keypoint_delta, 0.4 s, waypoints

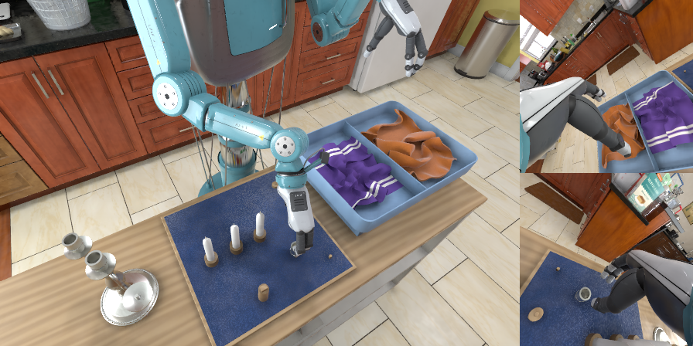R 96 600 330, -1 100 0, 15 0 -99, 44, tips 15 18 125, 24 76 125, 7 77 126. L 317 341 659, 0 100 0, -70 0 72, 96, tips 15 12 123, 21 -106 124, 4 -106 125. Base. Camera 713, 1 75 66, 100 -2 0

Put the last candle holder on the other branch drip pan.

R509517502500501495504500504t500500500i500500500m500500500 L500500500
